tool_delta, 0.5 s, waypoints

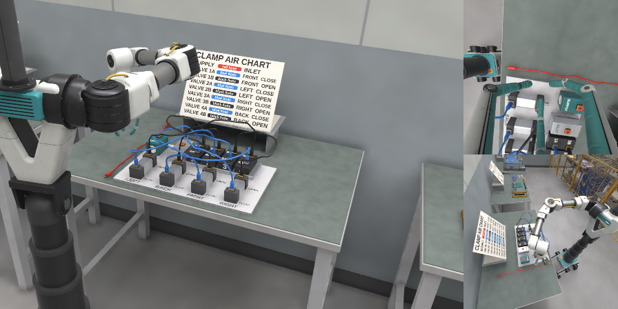R -386 816 1628, 0 100 -1, 65 1 76, 43, tips 0 -28 199, 24 14 199, -24 14 199. Base. Camera 1803, 2 48 87, 100 -5 0

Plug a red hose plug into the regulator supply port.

R504488500499500542492t500505499i494497499m506497499 B499500500
